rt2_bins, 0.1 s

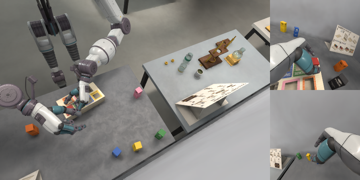R 734 -82 357, 17 76 -62, 98 -7 19, 24, tips 22 27 153, 22 88 155, 8 55 93. L 550 -100 103, 10 -81 -58, -99 -12 1, 35, tips 22 -20 153, 21 -96 155, 9 -55 86. Base. Camera 978 -81 1049, -34 35 -88, 49 86 15

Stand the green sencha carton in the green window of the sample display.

0 128 128 128 128 128 128 205 128 128 128 128 128 128 128 128 128 129 128 140 128 128 128 160 128 128 128 128 128 128 128 129 129 128 128 128
